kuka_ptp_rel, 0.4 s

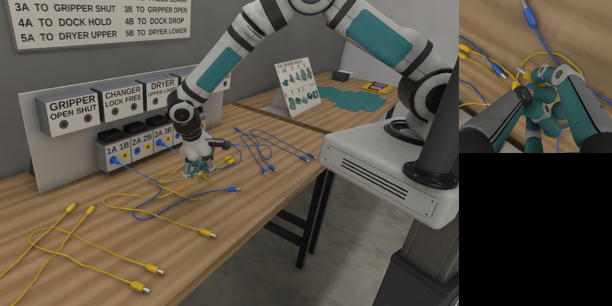R joints -46 53 90 -26 55 -7, 491 313 87, 9 -42 -90, 34 87 -37, 28, tips 0 29 98, 8 -7 145, 16 22 108, -9 5 145, 14 5 119. Torso joints 784. Base. Camera -252 791 593, 71 -54 -45, -57 -82 9

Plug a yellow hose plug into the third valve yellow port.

PTP_REL {A1 0.57, A2 -0.61, A3 0.65, A4 -0.70, A5 -1.51, A6 -2.89}
GRIP(26.4)
